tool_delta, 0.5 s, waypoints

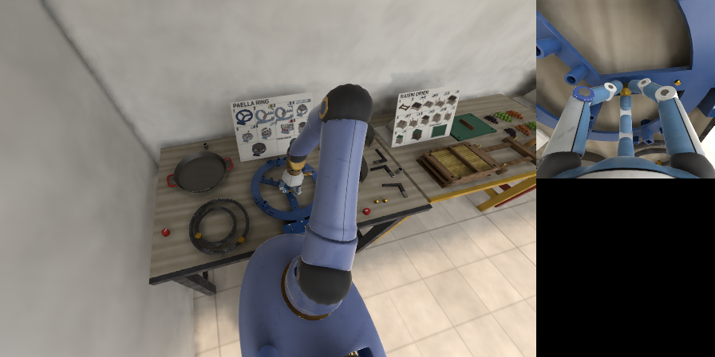R 104 763 489, 0 100 0, -37 0 -93, 12, tips 0 -14 146, 12 6 146, -12 7 146. Base. Camera 807, 0 81 59, 100 0 0

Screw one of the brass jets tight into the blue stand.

R500500500500500631488t500513494i483492490m514491492
